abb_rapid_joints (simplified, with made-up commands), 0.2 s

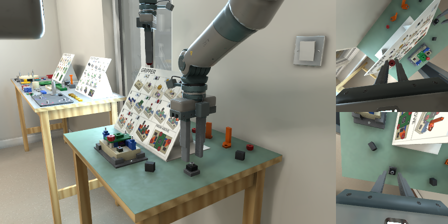R joints 76 50 -118 118 -119 62 -14, 446 -271 60, 0 0 -100, 100 4 0, 40. L joints 99 31 -105 114 -87 78 43, 536 114 304, 1 0 -100, -62 -78 -1, 23. Torso joints 916. Base. Camera -1 -801 367, 55 80 -25, 83 -56 0
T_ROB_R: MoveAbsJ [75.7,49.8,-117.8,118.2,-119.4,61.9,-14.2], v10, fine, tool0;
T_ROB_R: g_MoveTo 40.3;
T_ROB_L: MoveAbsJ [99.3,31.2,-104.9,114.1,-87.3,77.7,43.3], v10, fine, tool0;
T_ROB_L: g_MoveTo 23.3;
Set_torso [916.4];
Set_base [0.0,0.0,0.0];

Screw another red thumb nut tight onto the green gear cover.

T_ROB_L: MoveAbsJ [95.6,27.6,-106.5,119.7,-92.8,75.3,73.4], v300, fine, tool0;
T_ROB_L: g_MoveTo 17.0;
Set_base [0.1,-0.1,0.0];
